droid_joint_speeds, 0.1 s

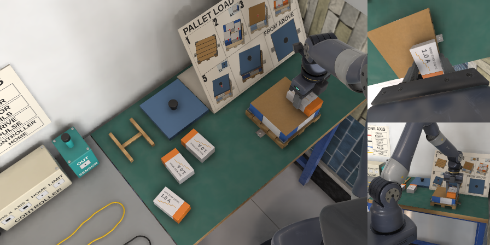R joints 0 38 89 0 53 -31, 512 -3 90, 0 0 -100, 51 -86 0, 53. Torso joints 530. Camera -82 361 1108, 49 -1 -87, -14 -99 -7

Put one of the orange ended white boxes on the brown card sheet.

[-0.01, 0.01, 0.02, 0.00, -0.02, 0.01, 0.61, 0.000]
